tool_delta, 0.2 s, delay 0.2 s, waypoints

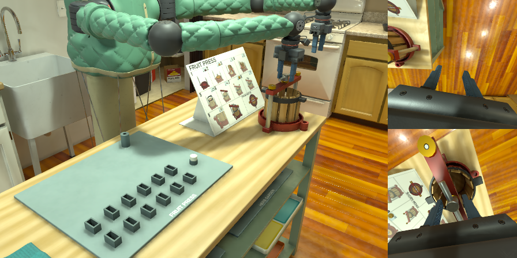R 374 410 1285, 0 100 0, 65 0 -76, 46. L 574 352 1523, 0 100 0, 73 0 68, 50. Base. Camera 615, 0 45 89, 100 0 0

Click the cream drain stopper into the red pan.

R493500430500500500500 L499500500500500500500 B500500500
